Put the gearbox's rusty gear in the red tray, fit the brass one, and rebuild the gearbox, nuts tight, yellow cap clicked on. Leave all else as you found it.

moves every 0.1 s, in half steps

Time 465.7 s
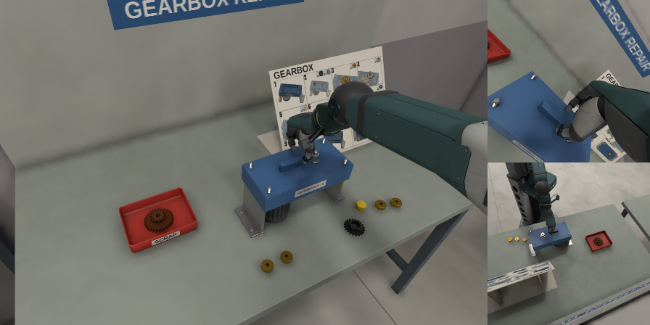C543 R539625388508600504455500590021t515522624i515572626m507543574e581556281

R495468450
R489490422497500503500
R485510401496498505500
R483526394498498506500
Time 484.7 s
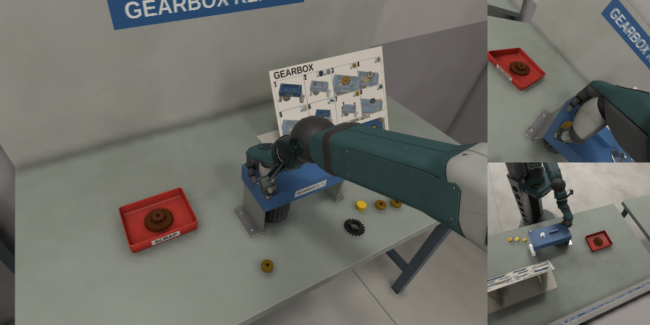C543 R515633367500600500448500585023t515519625i515571626m506543574e577554273

R523500438t506509499
R542498467500504500500t500502500
R541500515500510500500
R545504532498512499500t497499500
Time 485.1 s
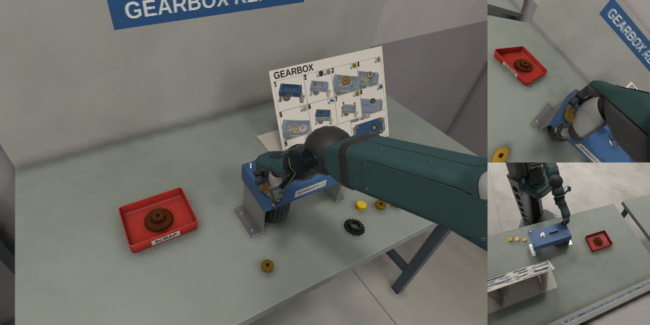C543 R521632363500600501450499587022t516523625i517576626m506543574e581552267

R559502531498512499500i498499500
R531500550i498491499
R484500565i499491499
R460502533500496500500i499498499
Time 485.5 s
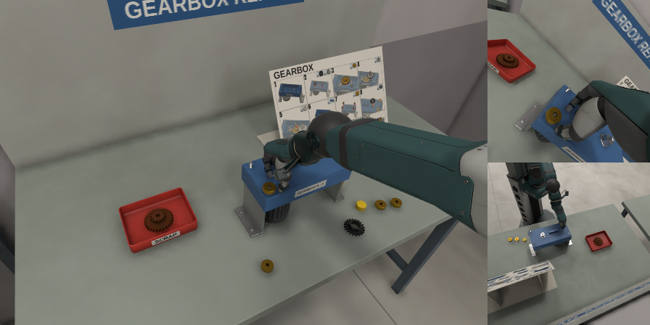C543 R523633374500600499454501589019t515523624i515570625m506543574e579554273

R460500486502492501500
R455496468502490501500t503501500i500501500
R449500472500490500500t509502500
R477500456500494500500t513507500
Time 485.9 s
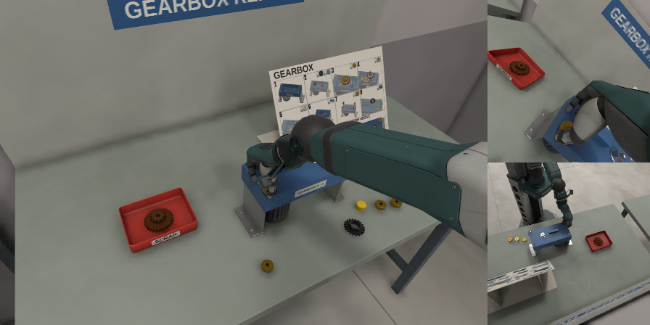C543 R516632368500600500448500585028t510514625i515571625m506543574e577554273

R521500439t509511499
R543496470500504500500t502503500
R541500515500510500500t498500500
R545504532498512499500
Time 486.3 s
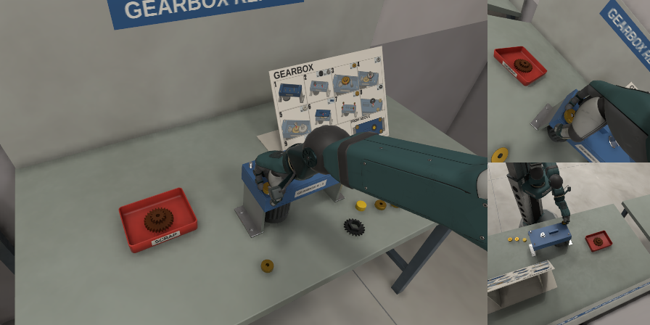C543 R521632363500600500450500587021t517523624i517576626m506543574e581552267

R559502531498512499500
R530498547500510500500i498491499
R481498561500502500500i500493499
R460502533500496500500i500498500
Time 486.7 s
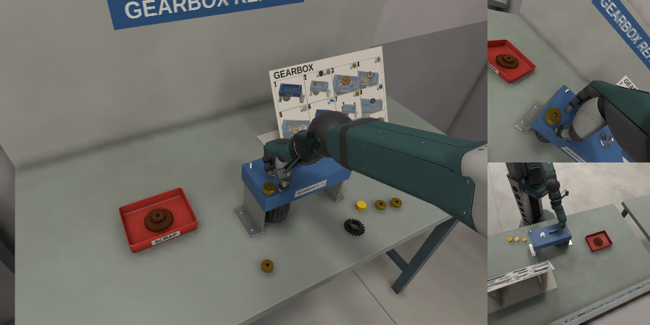C543 R524632372500600500454500589020t516523624i515571625m506543574e580554273

R460502486500492500500
R455498468502488501500i500501500
R447500476500490500500t508503501
R473500476500494500500t513508501
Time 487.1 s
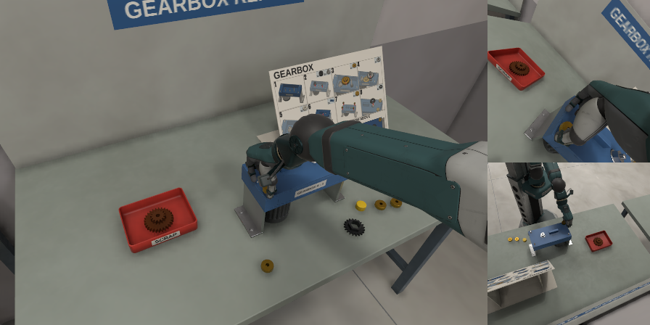C543 R515632369500600500448500585029t510514624i515571625m506543574e577554274

R511500474500500500500t509508500i500503500
R536498487499506502500t502501499
R536498506500508500500t498498500
R521502511
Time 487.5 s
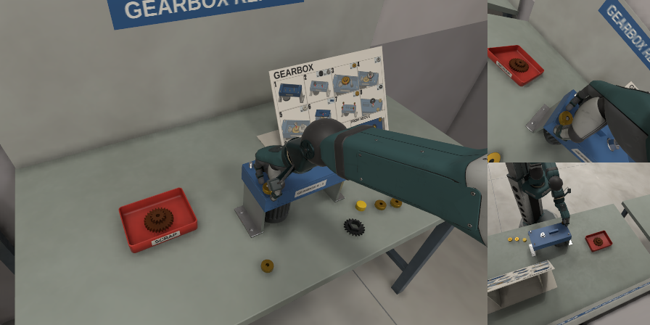C543 R521632367500600500451500587023t516521624i515574625m506543574e580553270

R509500504500502500500t498498500
hold
hold
R500484500
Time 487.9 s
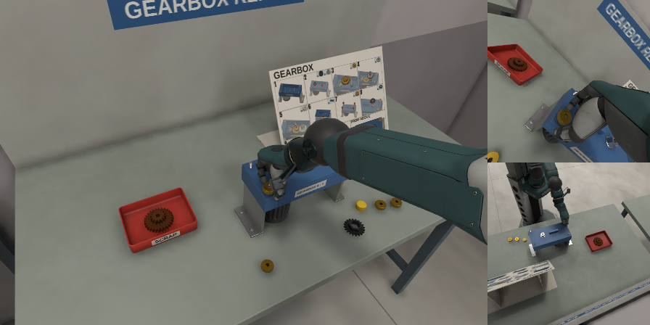C543 R521632367500600500451500587025t515519624i515574625m506543574e580553270

R502468501
R517466505500504500500
R538476512500508500500
R568484519500514500500
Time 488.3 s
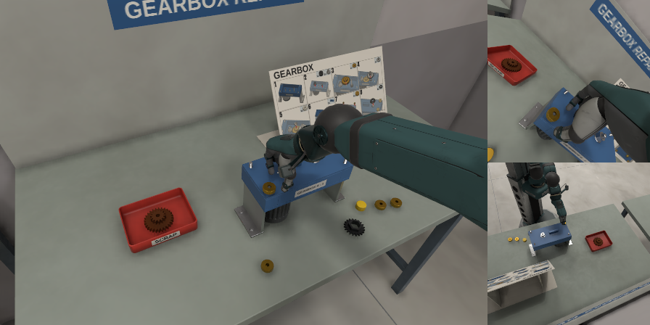C543 R525626368500600500454500589025t515519624i515574625m506543574e582552268

R592492523500520500500
R604498526500522500500
R607504529500522500500
R609506530501522498500
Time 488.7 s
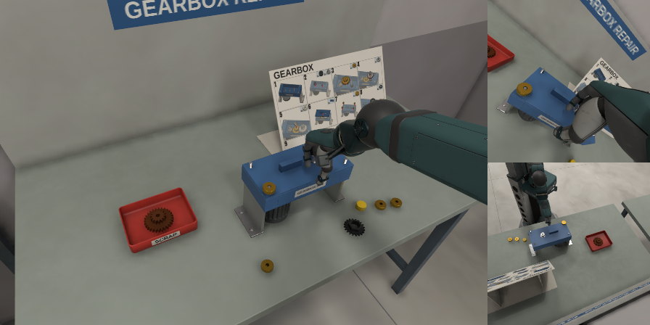C543 R545625373499600500468500595025t515519624i515574625m506543574e586551266

R613508530501524498500
R613510530500524500500
R613512530500524500500
R613514530499522497500
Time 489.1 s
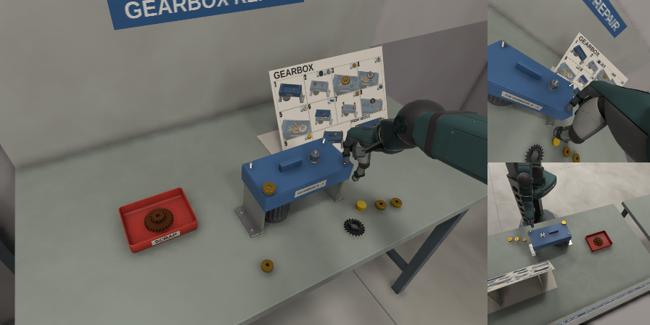C543 R571628380499600500488500599025t515519624i515574625m506543574e589551267

R613518530501522498500
R611526529501522498500
R608534527500522500500
R604544526500520500500
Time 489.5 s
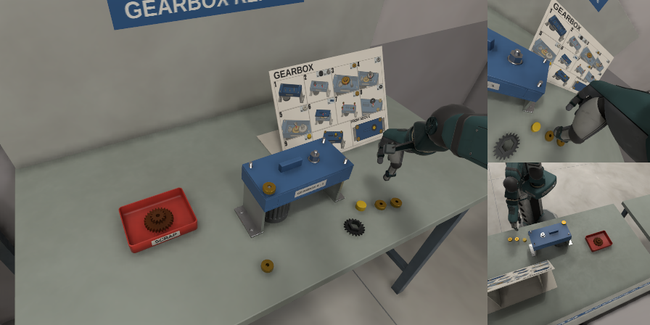C543 R593633386499600500504500600025t515519624i515574625m506543574e593552272

R600554524501518498500
R589568521501516498500
R575582518500514500500
R556594512500510500500
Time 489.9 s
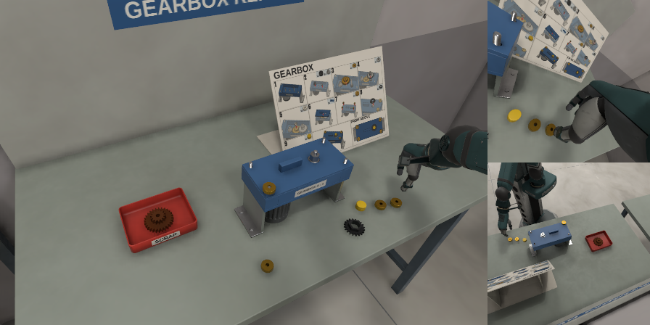C543 R610649390500600499515501599025t515519624i515574625m506543574e597556282

R538598507501506498500
R520582504
R508558501
R503530499
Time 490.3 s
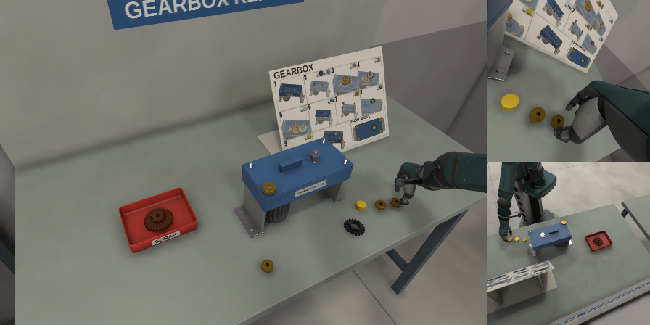C543 R613664391500600499517501599025t515519624i515574625m506543574e600560291

R503510499
hold
R500500500
hold
R500508500
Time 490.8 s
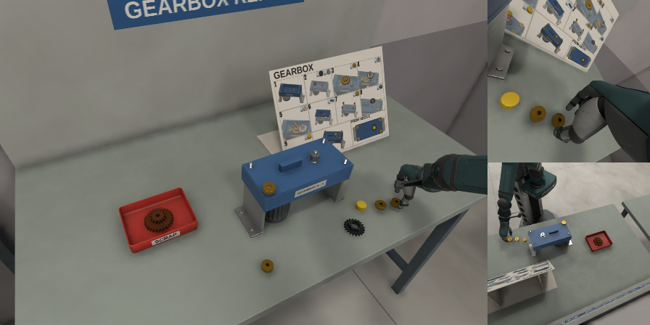C543 R613665391500600500517500599025t515519624i515574625m506543574e600561291

R502518501
R502524501
R502522501
R500514500
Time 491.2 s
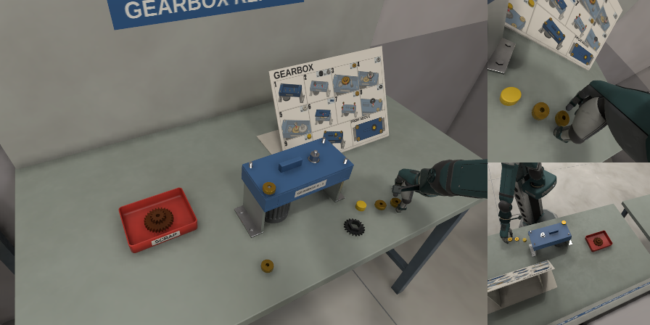C543 R614670391500600500517500599025t515519624i515574625m506543574e600562294

R500508500
hold
hold
R500500500t500505500i500495500
hold
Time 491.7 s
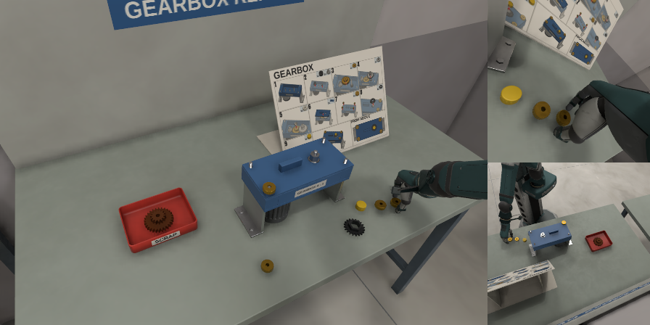C543 R614670391500600500517500599025t515519624i515574625m506543574e600563294

Rt500505500
Rt500504500i500495500
Rt500504500
Rt500504500i500495500
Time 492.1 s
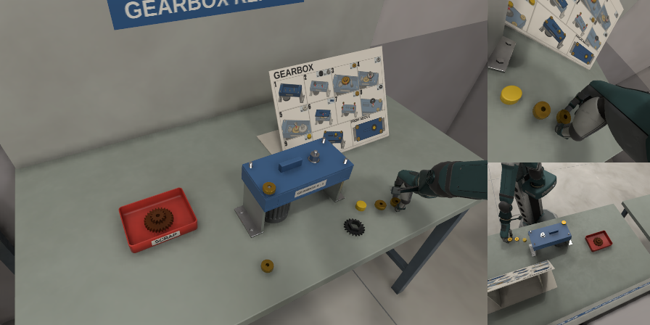C543 R614670391500600500517500599015t515526624i515568626m506543574e600563294

Rt500501500i500499500
Rt500504499i501495499m500500499
Rt500507498i501492498m500500497
hold
Rt501508498i501492498m500500497
Rm500500497
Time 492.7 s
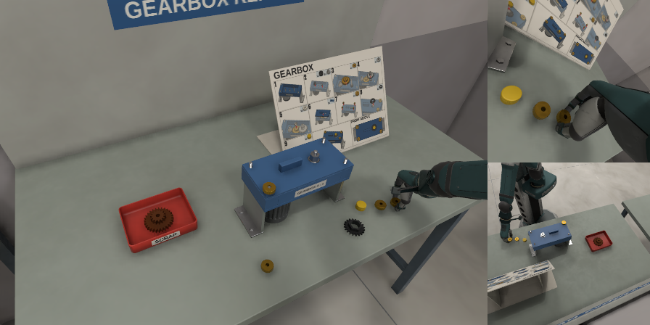C543 R614670391500600500517500599013t515526624i515566625m506543571e600563294

Rm500500497
R500498500m500500497
R498486499
R496472500t500508499m500500497
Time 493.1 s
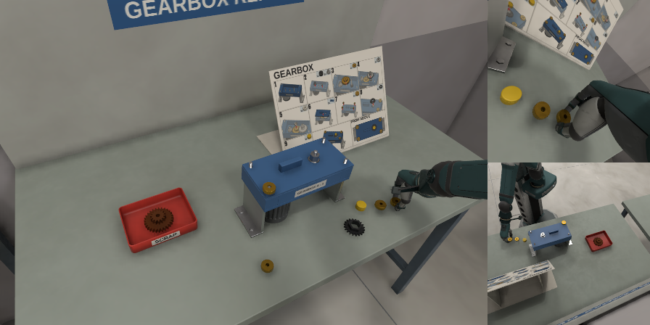C543 R614669391500600500517500599013t516527624i516566625m506543567e600562294

R482452508500498500500
R463434515500494500500m500500497
R446426521500490500500
R434428524500486500500
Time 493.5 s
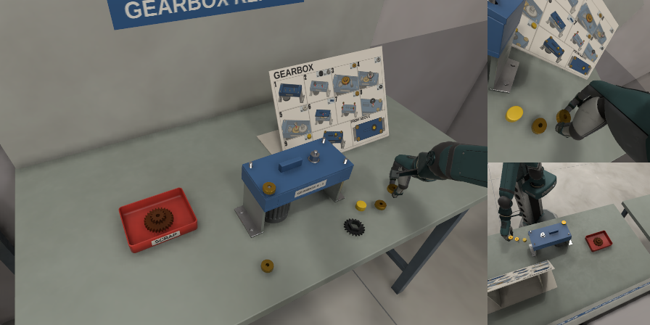C543 R607657394500600500513500599013t516527625i516566625m506543564e597559289

R424432527500484500500m500501499
R421436530500484500500
R420436532500486500500
R417438533500486500500
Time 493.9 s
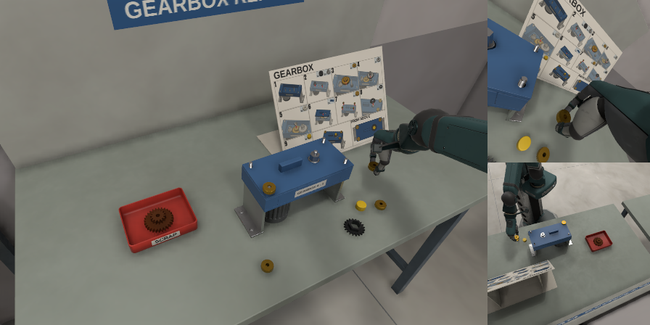C543 R591642400500600500501500600014t516527625i516566625m506544563e593559288

R415440532500486500500
R413442531500486500500
R413446531500486500500
R416450530502486501500
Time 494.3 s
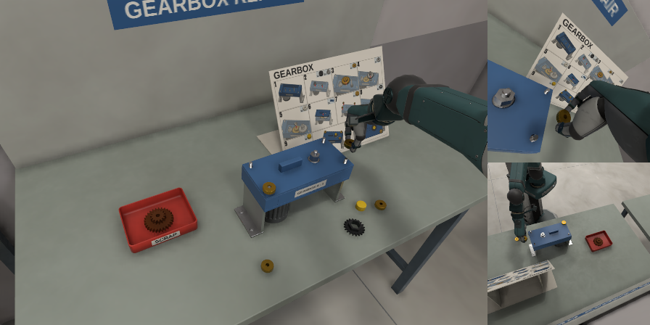C543 R573630407500600500490501599014t515527625i516566625m506544563e588561292

R424464527502488501500
R439480522500490500500
R462500514
R482516506
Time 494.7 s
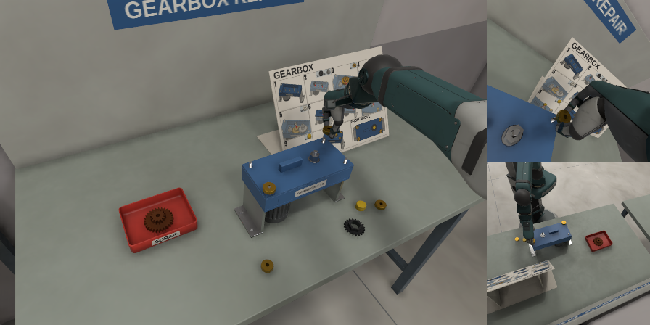C543 R561625412501600500483501598014t516527625i516566625m506544563e584565297

R494512500
R496504498502500501500
R498500499
hold
